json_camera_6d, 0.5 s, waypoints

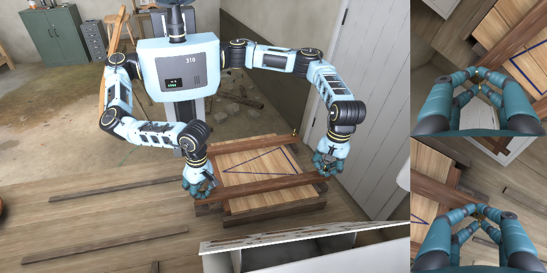R -16 172 703, 6 78 62, -80 41 -44, 0, tips 18 -11 129, 19 2 129, -19 9 131, -19 -5 129. L 398 107 746, 6 78 62, -80 -33 50, 0, tips 18 4 129, 19 -9 130, -19 -3 130, -19 10 130. Base. Camera 676, -6 -78 -62
{"right": {"position": [-0.016, 0.172, 0.703], "rotation": [0.599, 0.472, -0.647, -0.799, 0.408, -0.441], "gripper": 0.000, "thumb": [0.018, -0.011, 0.129], "index": [0.019, 0.002, 0.129], "middle": [-0.019, 0.009, 0.131], "ring": [-0.019, -0.005, 0.129]}, "left": {"position": [0.398, 0.107, 0.746], "rotation": [-0.600, 0.526, -0.603, -0.797, -0.335, 0.502], "gripper": 0.000, "thumb": [0.018, 0.004, 0.129], "index": [0.019, -0.009, 0.130], "middle": [-0.019, -0.003, 0.130], "ring": [-0.019, 0.010, 0.130]}, "base": [0.000, 0.000, 0.000]}

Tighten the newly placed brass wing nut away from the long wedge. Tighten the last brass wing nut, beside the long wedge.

{"right": {"position": [-0.015, 0.170, 0.704], "rotation": [0.482, 0.526, -0.701, -0.875, 0.339, -0.347], "gripper": 0.000, "thumb": [0.018, 0.012, 0.116], "index": [0.019, -0.029, 0.104], "middle": [-0.019, -0.030, 0.100], "ring": [-0.019, 0.029, 0.103]}, "left": {"position": [0.399, 0.105, 0.745], "rotation": [-0.706, 0.474, -0.527, -0.706, -0.405, 0.581], "gripper": 0.000, "thumb": [0.019, -0.017, 0.116], "index": [0.019, 0.027, 0.102], "middle": [-0.019, 0.031, 0.102], "ring": [-0.019, -0.028, 0.102]}, "base": [0.000, 0.000, 0.000]}
